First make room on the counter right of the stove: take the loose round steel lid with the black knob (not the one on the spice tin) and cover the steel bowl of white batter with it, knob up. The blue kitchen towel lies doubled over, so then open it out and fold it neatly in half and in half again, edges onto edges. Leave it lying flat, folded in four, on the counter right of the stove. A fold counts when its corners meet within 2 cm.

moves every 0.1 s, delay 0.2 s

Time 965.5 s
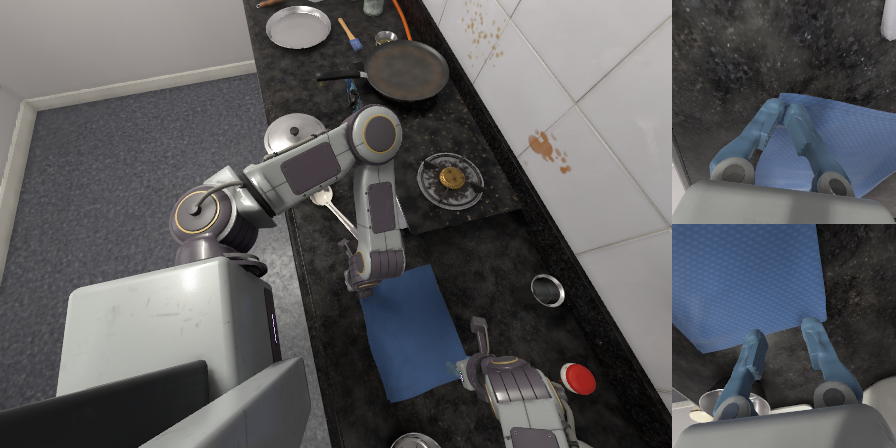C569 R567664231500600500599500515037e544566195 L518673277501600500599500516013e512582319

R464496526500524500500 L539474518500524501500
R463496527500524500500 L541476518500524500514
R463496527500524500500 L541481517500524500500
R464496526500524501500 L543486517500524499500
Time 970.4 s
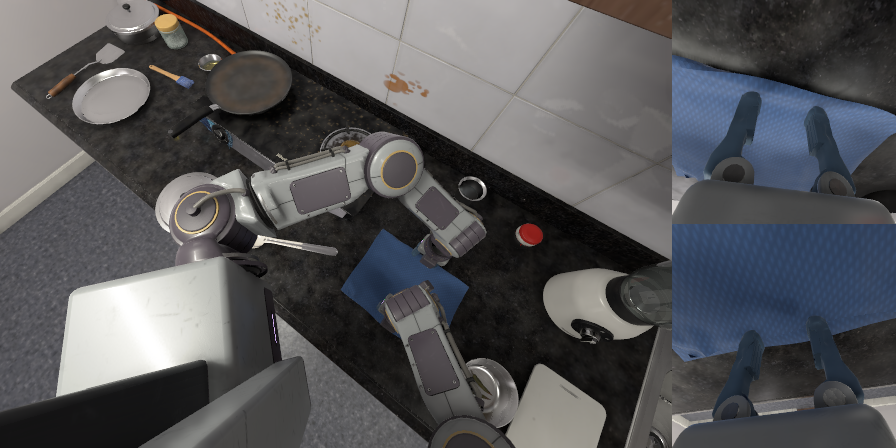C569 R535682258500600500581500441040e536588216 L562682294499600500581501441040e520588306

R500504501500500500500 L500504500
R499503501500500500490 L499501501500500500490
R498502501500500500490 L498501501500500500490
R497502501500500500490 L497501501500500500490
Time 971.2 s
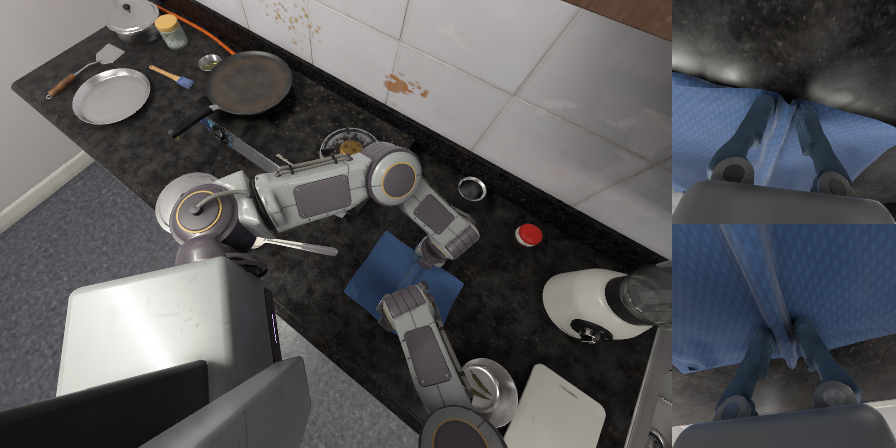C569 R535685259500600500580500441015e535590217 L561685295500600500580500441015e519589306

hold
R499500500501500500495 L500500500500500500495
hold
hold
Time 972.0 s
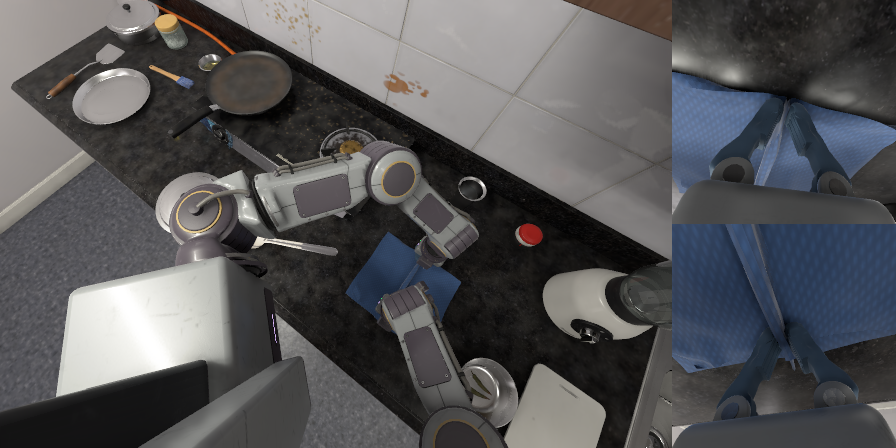C569 R534685259500600501581500441003e536590216 L561685295500600500580500441003e519589306

R500498501 L499498500
R500493501 L499493500
R500483500 L500483500
R500470500 L500470500
R500457500 L501457501
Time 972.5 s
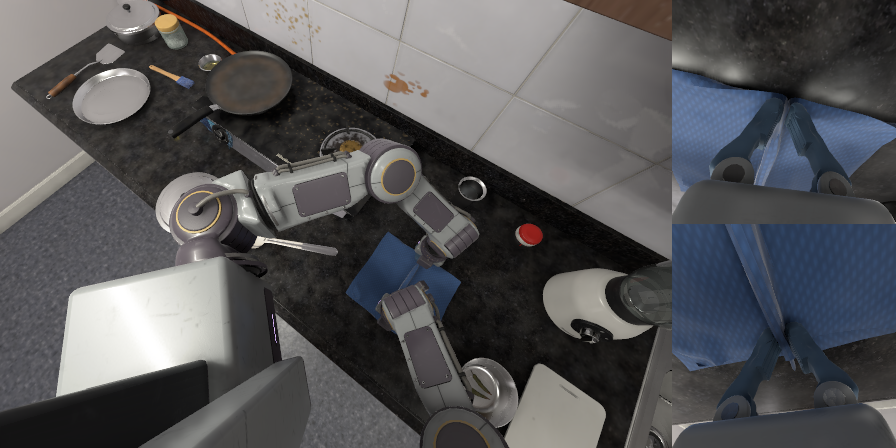C569 R534682259500600501580500441003e536588216 L561682295500600500580500441003e519587307

R500446500 L500446501
R497442500 L497442501
R493443500 L492443501
R484452501 L483451502
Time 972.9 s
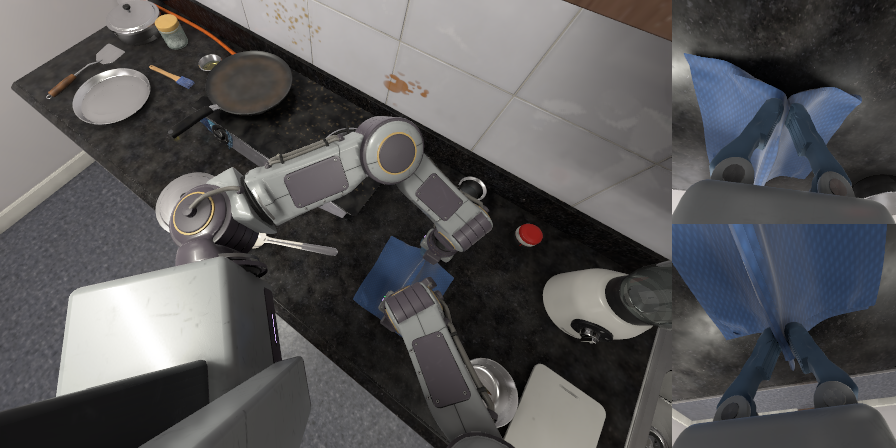C569 R534667259500600501580500441003e537576213 L561667295501600500580499441003e516575310

R473463503 L472463503e478473522
R463476504 L463476503
R456487504 L456487504
R453494504 L454494504
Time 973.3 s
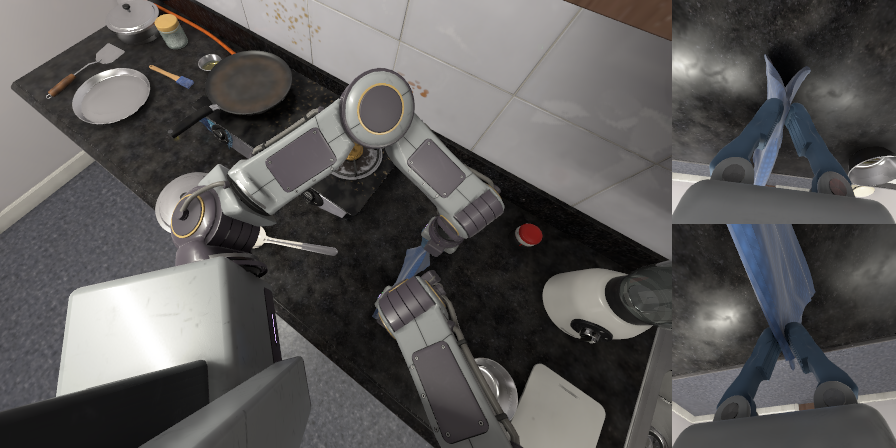C569 R527653260500600501580500441003e535567211 L553653296501600500581499441003e509565317

R453498504e489504516 L453498505
R458500505 L457500506
R465502507 L464502507
R474503507e496519513 L474503507
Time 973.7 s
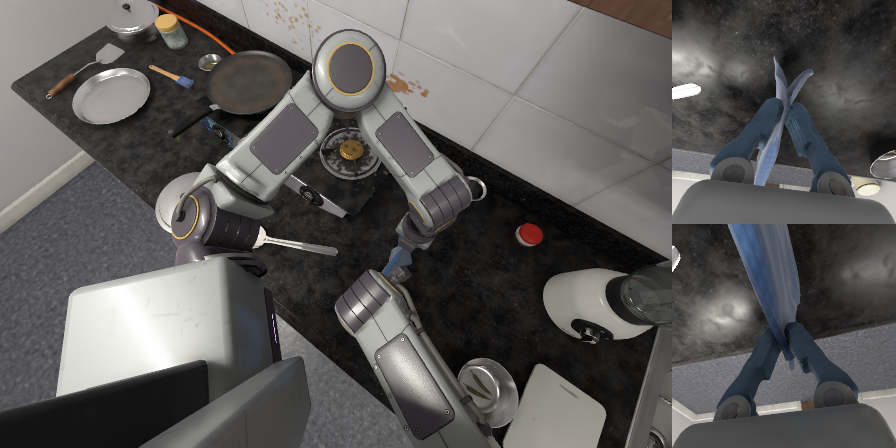C569 R510651261500600501580500441003e531566216 L537651298501600500580500441003e501562325

R483503506e503531509 L483503506
R491502504e506532505 L491502504
Re503520503
R499501501499500500500 L498501501
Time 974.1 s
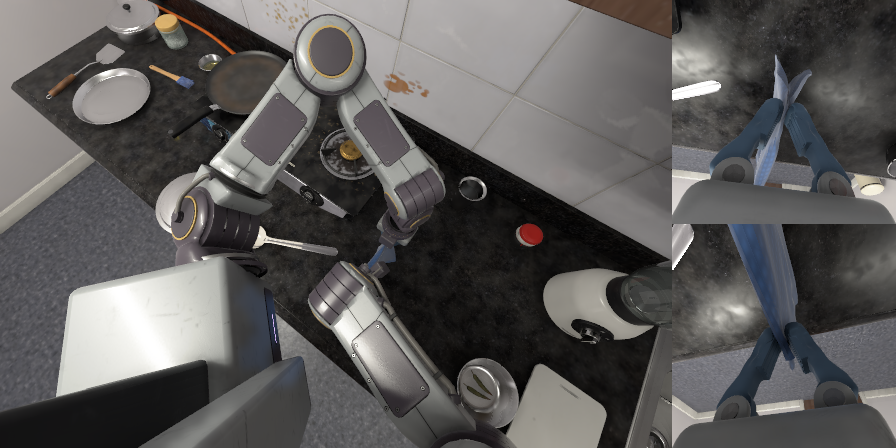C569 R504652263500600501580501441003e531574220 L531652299500600500580500441003e497562329

R500500500
hold
hold
hold
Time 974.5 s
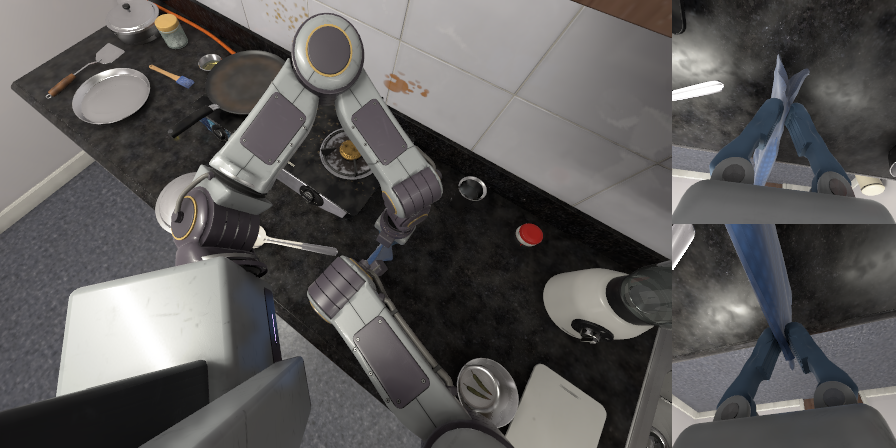C569 R504652263500600500580500441003e531576220 L531652299500600500580500441003e497562330

hold
hold
hold
hold
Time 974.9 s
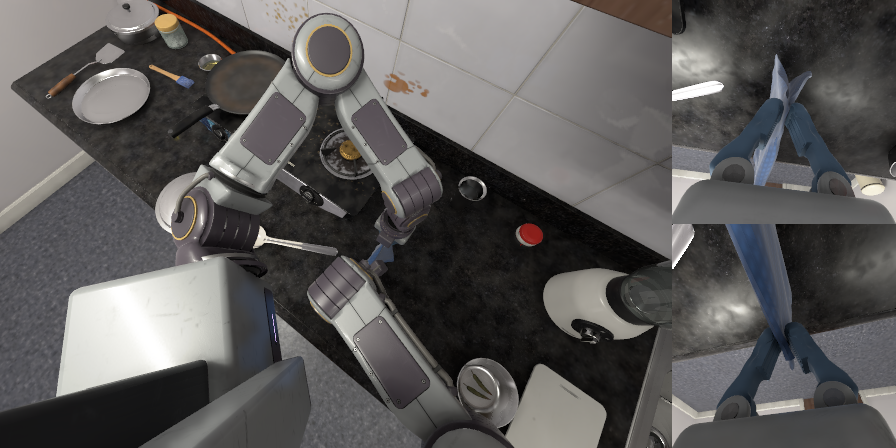C569 R504652263500600500580500441003e531576220 L531652299500600500580500441003e497562330

hold
hold
hold
hold
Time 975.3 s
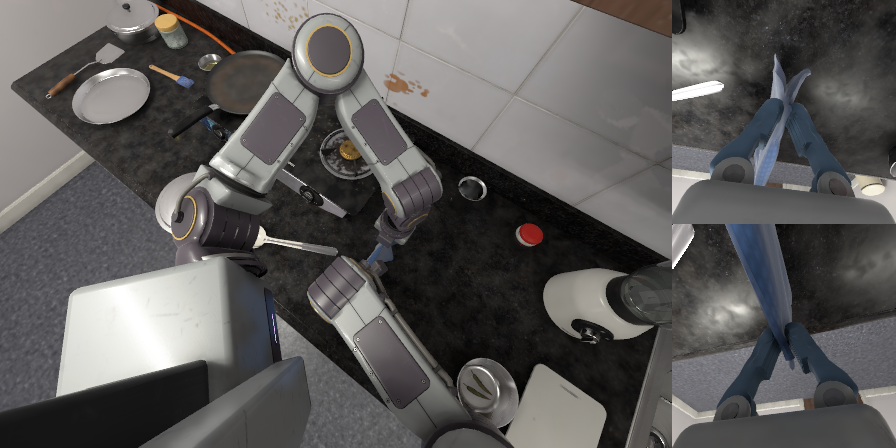C569 R504652263500600500580500441003e531576220 L531652299500600500580500441002e497562330

hold
hold
hold
hold
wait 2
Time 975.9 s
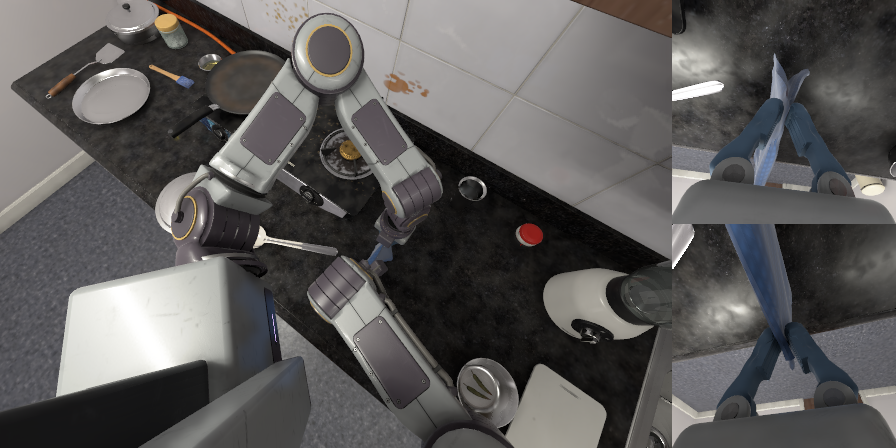C569 R504652263500600500580500441003e531576220 L531652299500600500581500441002e497562330

hold
hold
hold
hold
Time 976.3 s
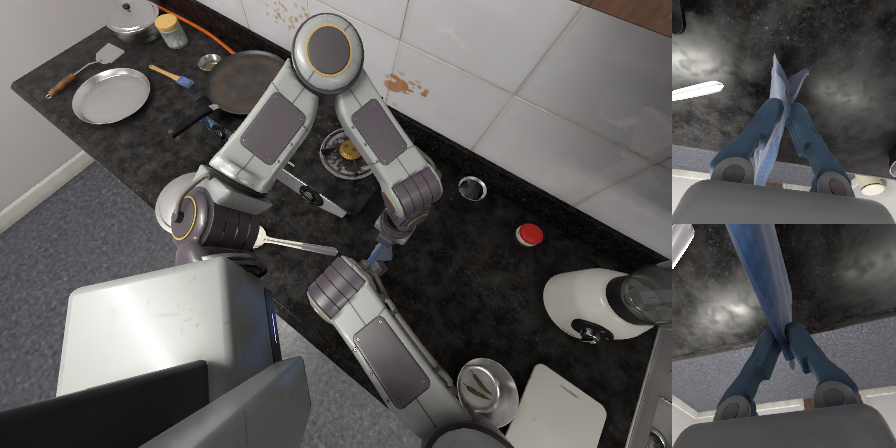C569 R504652263500600500580500441003e531576220 L531652299500600500581500441003e497562330

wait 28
R501502499 L502502499
R504505497501500500500 L504505497500500501500
R508510493501500501500e507498492 L509510494
R513513489502500502500e511499487 L514513490501500502500
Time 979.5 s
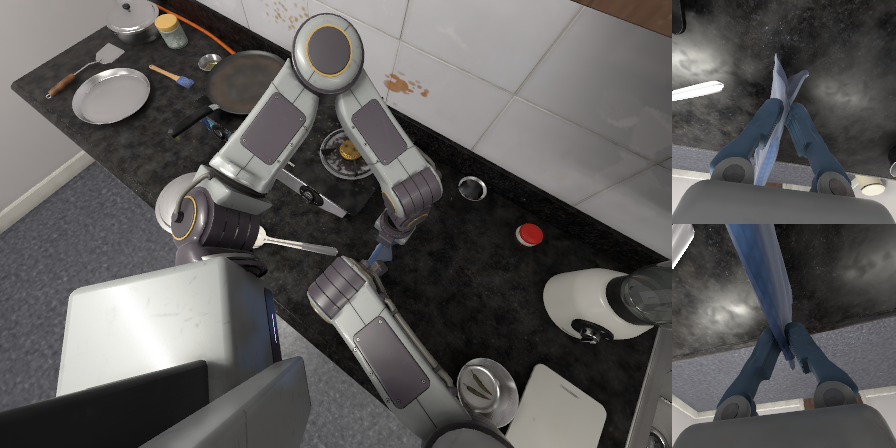C569 R504652263500600500580500441003e531576220 L531652299500600500581500441003e497562329

R520515485502500503500 L520514485502500502500
R526514481503500503500 L525515481503500503500
R530515478503500504500 L529515478503501503500
R532516476503500504500 L532517476503500504500
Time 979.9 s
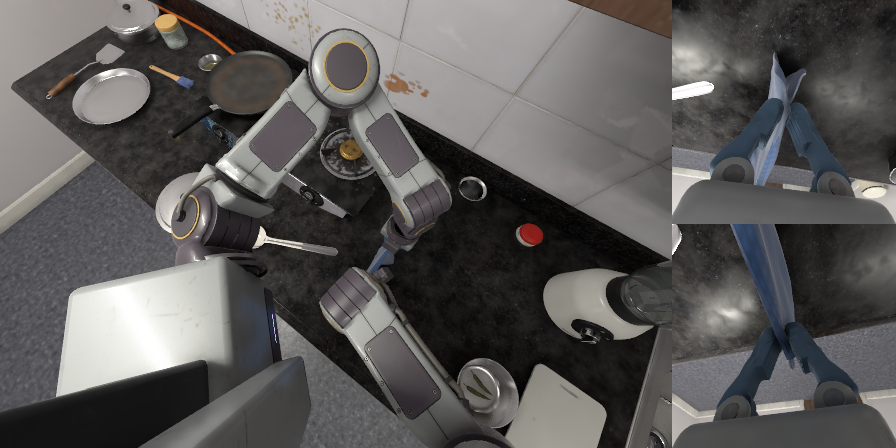C569 R510657259497600502580504441003e536577214 L537657295497600502580504441003e505565323

R532520475503500504500 L533520476503500504500
R532524474503500504500 L533524475503500504500
R531528475503501504500 L531527476503500503500
R530530477503500504500 L530530477503500503500
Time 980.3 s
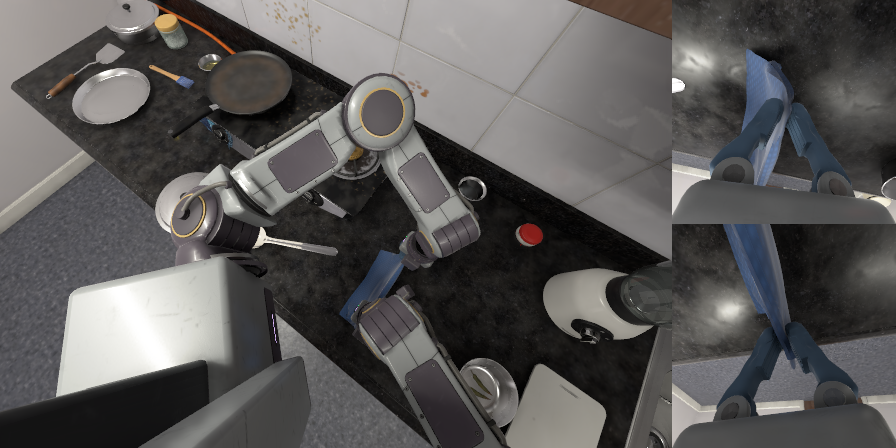C569 R520663252493600505580509441003e544580202 L547663288492600505580509441003e516571309

R527531480503500503500 L526530480503500502500
R523530482502500503500e508521478 L523530483503501502500
R519528485502500502500 L519528486
R516526488 L516526488502500501500
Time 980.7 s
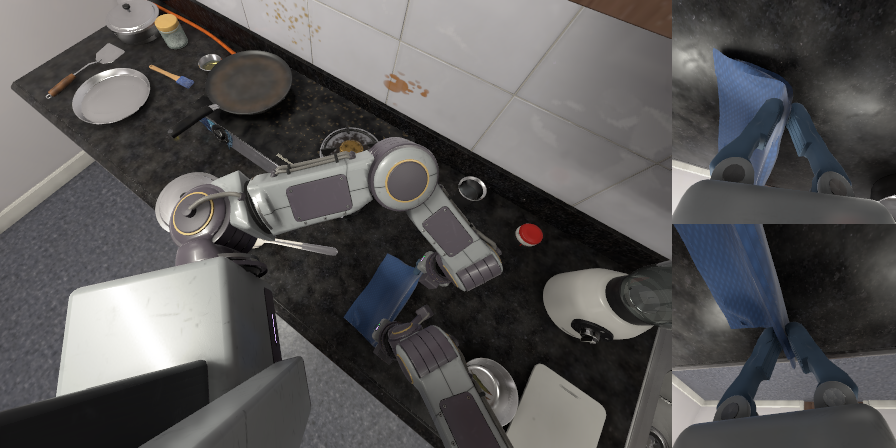C569 R530674244488599509580515441003e547586193 L557674280487599509580515441003e523582293

R512520491502500501500 L512521491
R508515494 L509515494
R505508496
hold
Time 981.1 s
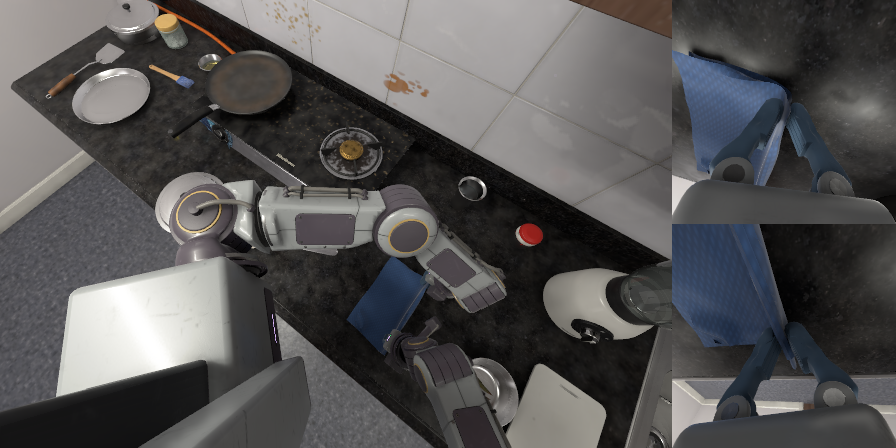C569 R535681240486598510579517442003e548591190 L562681277486598510579517442003e523592283

L501501500
hold
hold
hold
hold
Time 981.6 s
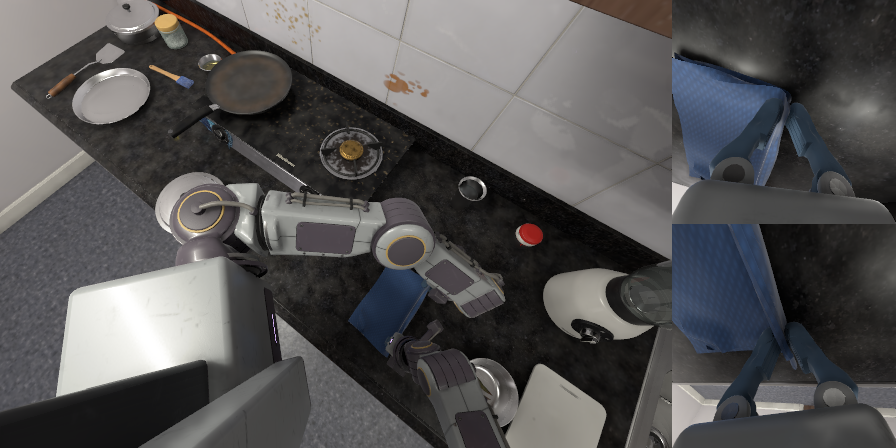C569 R535682240486598511579517442003e548592189 L562682276486599510579517442003e523593282

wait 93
R500500500
hold
hold
hold
hold
hold
hold
hold
hold
hold
hold
hold
hold
hold
hold
hold
hold
hold
hold
hold
hold
R500500500500500500510 L500500500500500501510
R501500499500500500511 L501500499
R503500498 L503500498
R505500497500500500516 L504500497500501500516
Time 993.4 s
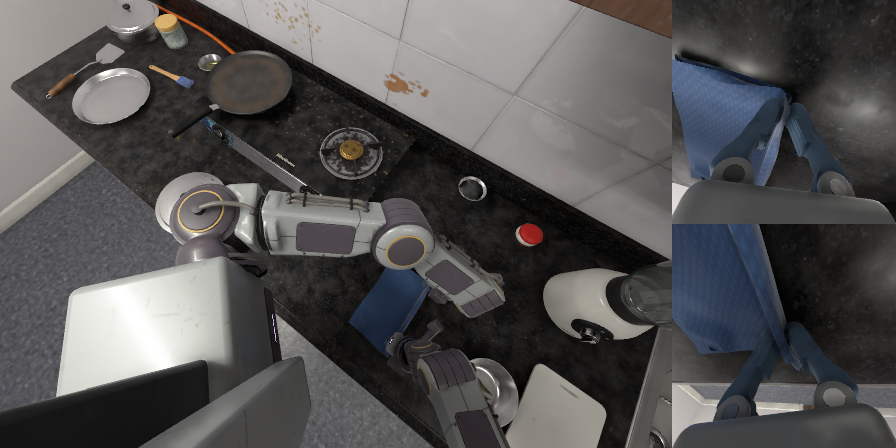C569 R536682240486598511579517442004e548592189 L563682276486598510579517442004e523593282

R508500495 L507500495
R510500492 L510501493500500500500
R514500489 L514501490
R517499486 L518499486500500499500
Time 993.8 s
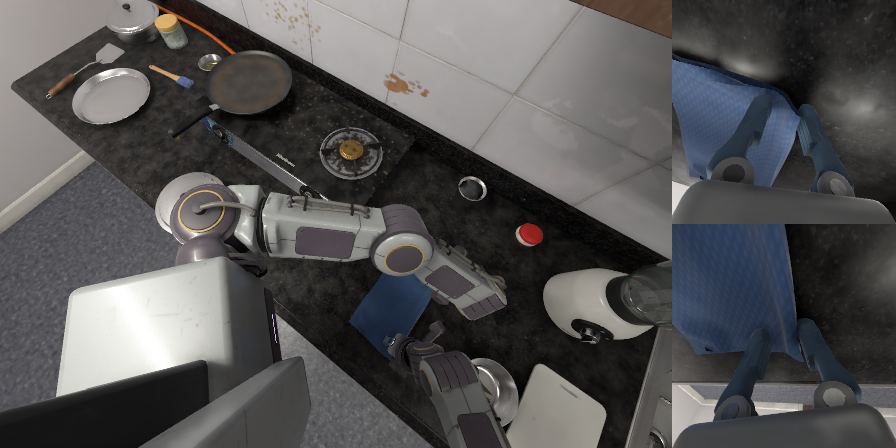C569 R537682239486598511579517442022e549591188 L564682275486598510579518441022e523596278

R518493486498501498500 L518493485498500497500
R517487488496501495500 L517487487496500495500
R512478492493500492500 L511480494494501492500e507470520
R506473496491500490500 L505473499493504490506e509454540
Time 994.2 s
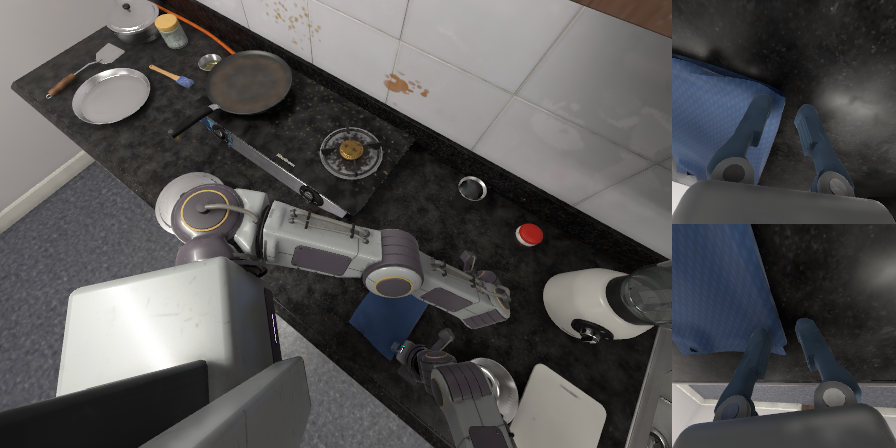C569 R543680234488599509579515441022e549589184 L570681270488599508580515441022e521600272

R497474502492500491500 L496470504493510491500e506450552
R491480506494500493503 L489470508494515493513
R486487509497500496503 L482476513496520496500
R483492510 L478481517498522498507
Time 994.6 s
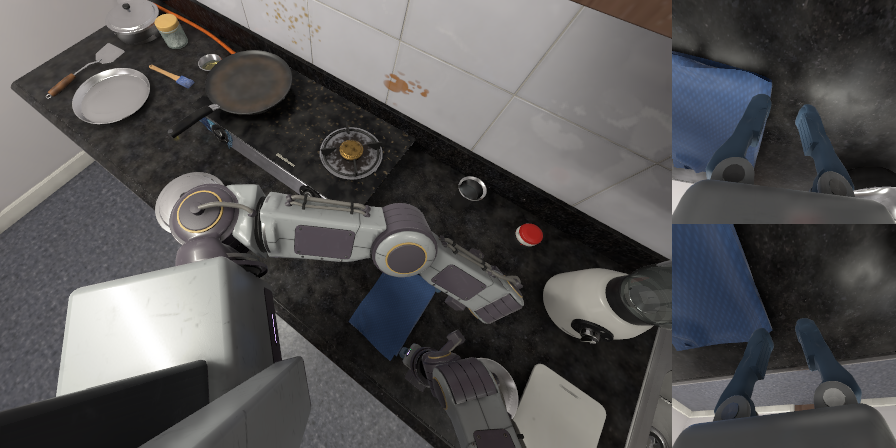C569 R544672234498600501580502440022e548581188 L570672272498600502575503434034e523586286

R481494511 L476485520499524500500
R481495511 L475487521499524501509
R481495512 L475488523500525501500
R481495512 L474488523500525501508
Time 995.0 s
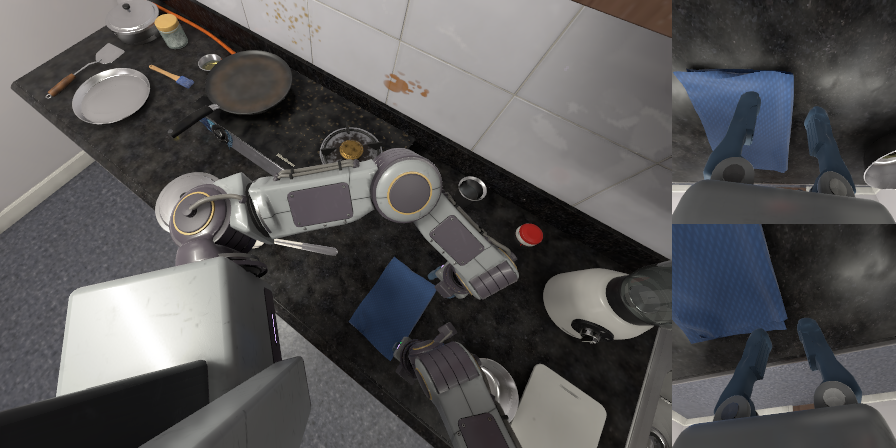C569 R538670237500600500580500440025e547580193 L563666277500600500555500417046e520576299

R481497512 L473490523500525501500
R481499512e495505515 L472493522500524501505
R482501512e495507515 L471496523500524501500
R482502512 L470498523500524501505
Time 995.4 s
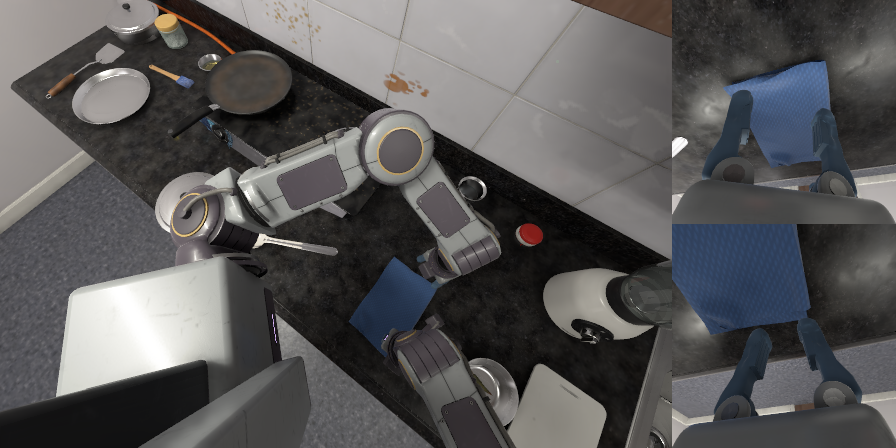C569 R532668240500600500580500440025e546580198 L555663284501600500533500405055e516568307

R482503512 L469500523500524501500
R482504511 L469500523500524501505
R482504512 L469500523500524501500
R483504512 L470500523500524501505
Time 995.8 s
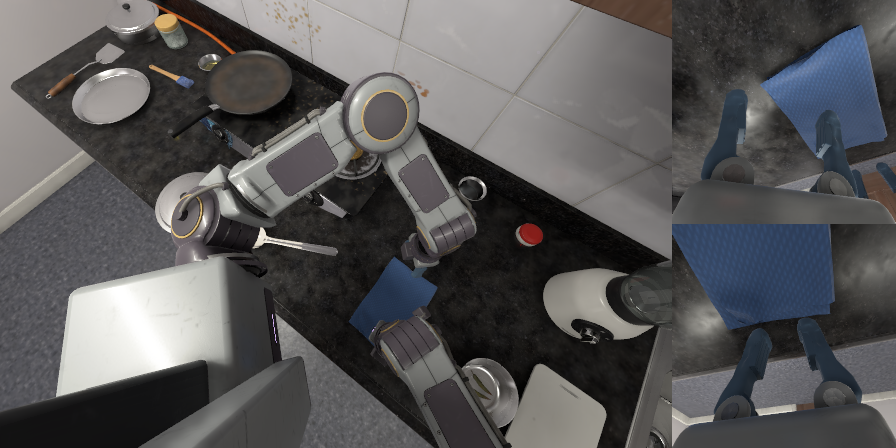C569 R526669244500600500580500440025e544582203 L545662291500600500505500400063e510563315

R483504512 L471500522500523500500e481493521
R484503511 L472500521500522500500
R487503508 L477500516500518500500
R491502506 L484501512500513501500
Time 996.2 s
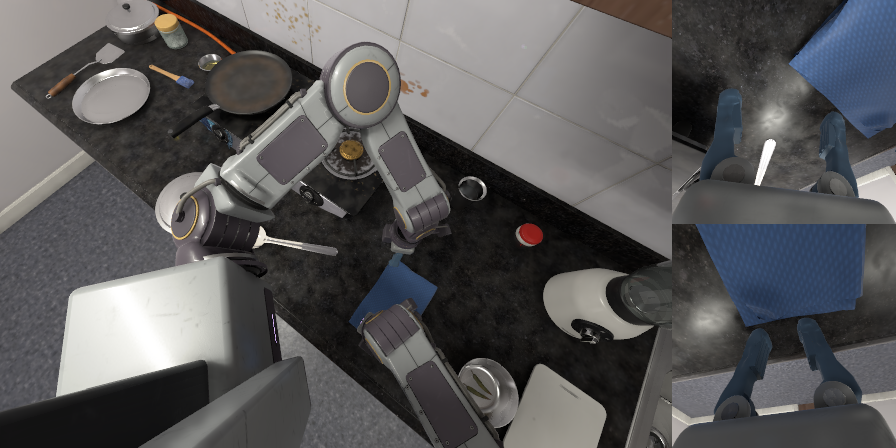C569 R520671249500600500580500440025e541584208 L534662300500600500474500403071e504561322

R495501503 L491500506
hold
L499500501500501500500
hold
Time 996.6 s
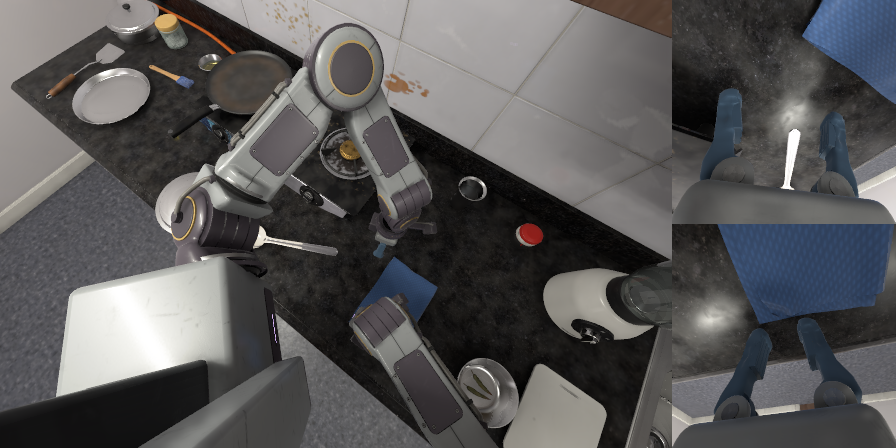C569 R517671250500600500580500440025e540584210 L530662303500600500463500407071e501560324

hold
hold
R500502500
R501505500500500500488
R503509500
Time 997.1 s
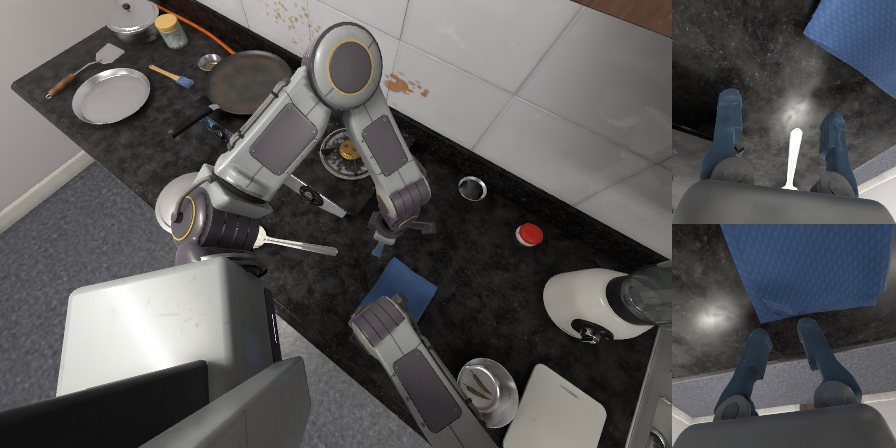C569 R517671250500600500580500440025e540584210 L530662303500600500463500407071e501560324

R504513500500500500482
R505516500
R505518500500499500490
R504518500
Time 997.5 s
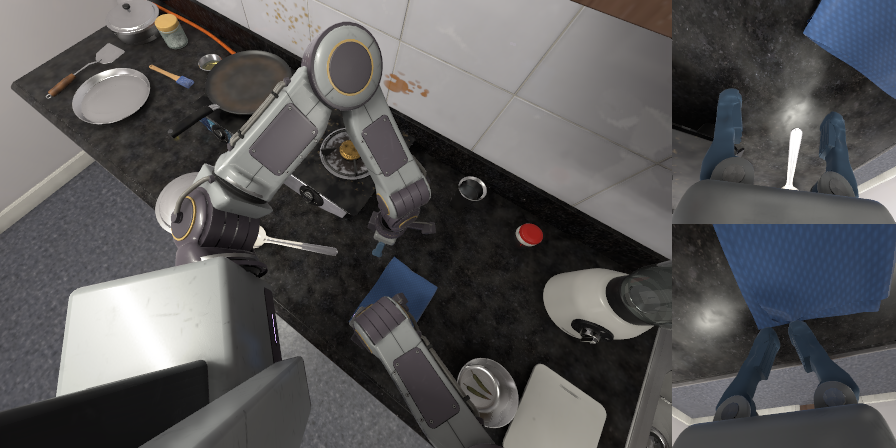C569 R519676250500600500580500440000e540587210 L530662303500600500463500407071e501560324

R504517500
R503515500
R501513500
R500510500
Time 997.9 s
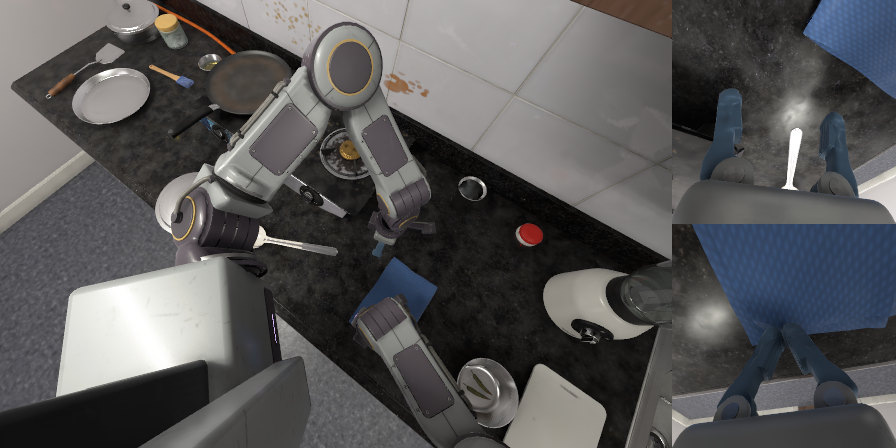C569 R520681250500600500581500441000e539590211 L530662303500600500463500407071e501560324

hold
R500503500
hold
hold
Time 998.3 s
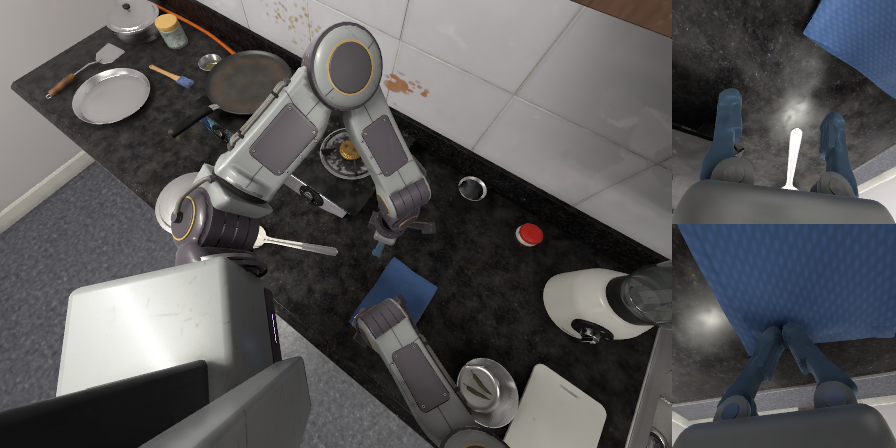C569 R520684250500600500581500441000e539592211 L530662303500600500463500407071e501560324

hold
R499500500
R498500501
R496500502
R495500503
R494501503
R494501503
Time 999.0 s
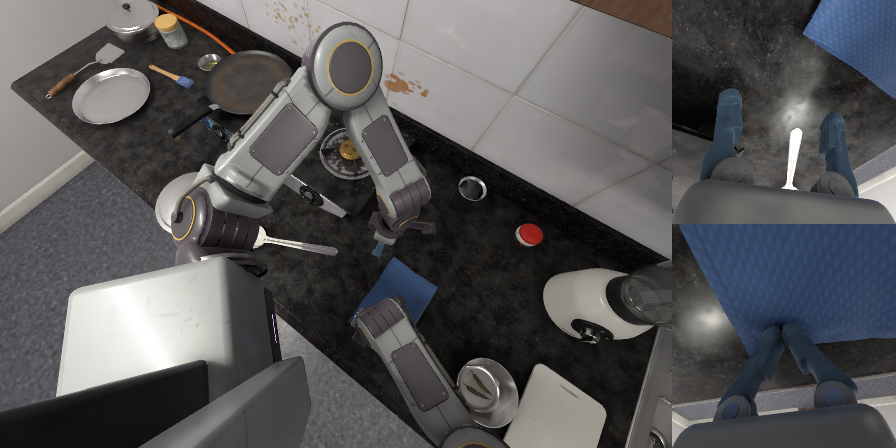C569 R519684251500600500581500441000e539592212 L530662303500600500463500407071e501560324

R495500502
R496500502
hold
hold
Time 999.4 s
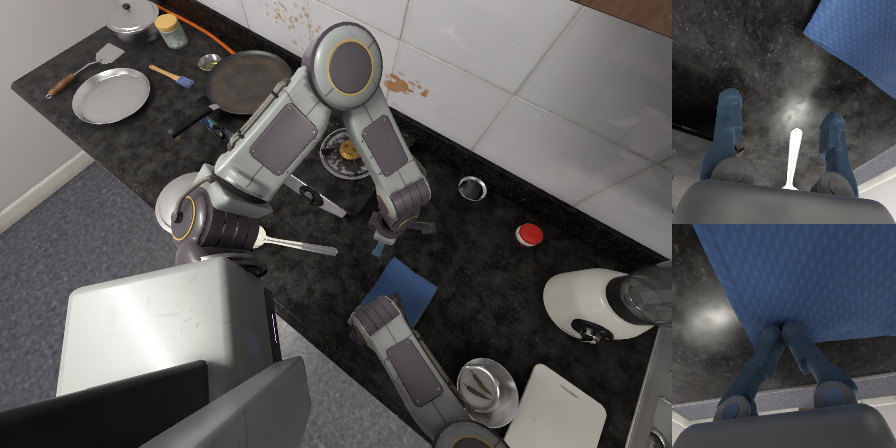C569 R517684252500600500581500441000e538593213 L530662303500600500463500407071e501560324

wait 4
R500501500
hold
R500502500
hold
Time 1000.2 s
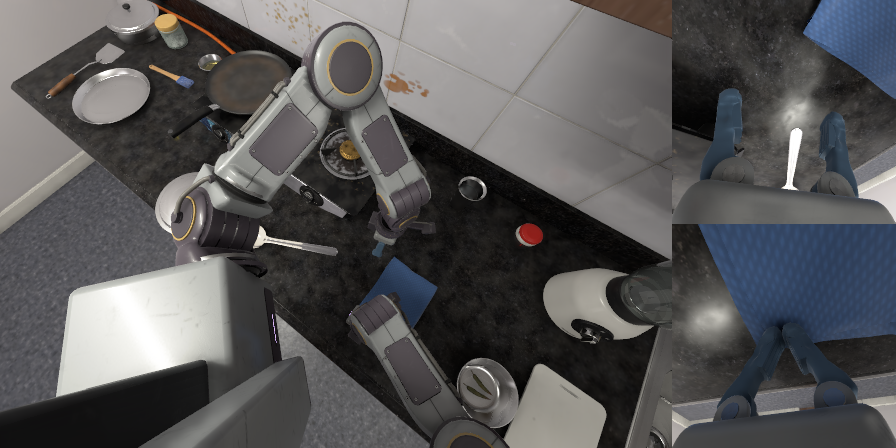C569 R517684252500600500581500441000e538593213 L530662303500600500463500407071e501560324

R499502500
hold
R497501501
R497501501
R496501502
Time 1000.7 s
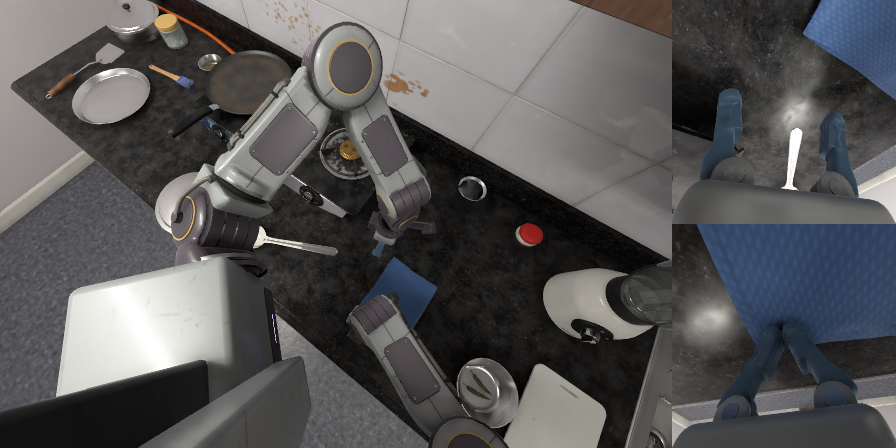C569 R516685252500600500581500441000e537593214 L530662303500600500463500407071e501560324

R496501501
R496501501
R496501501
R497501501
